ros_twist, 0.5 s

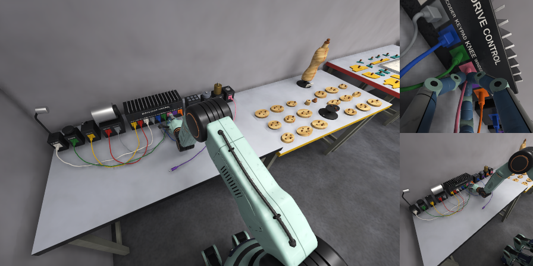R 747 91 49, 98 5 -18, 14 -83 54, 3, tips 0 -9 148, 7 4 147, -9 6 148. Base. Camera 46 181 681, 62 -24 -75, -37 -93 0

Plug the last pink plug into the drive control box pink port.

twist: {linear: {x: 0.005, y: 0.000, z: -0.002}, angular: {x: 0.00, y: 0.00, z: 0.00}}
gripper: {position: 0.000}
thumb: {thumb_x: 0.000, thumb_y: 0.009, thumb_z: -0.010}
index: {index_x: -0.002, index_y: -0.003, index_z: -0.002}
middle: {middle_x: 0.011, middle_y: -0.011, middle_z: -0.009}
cmd_vel: {linear: {x: 0.000, y: 0.000}, angular: {z: 0.000}}
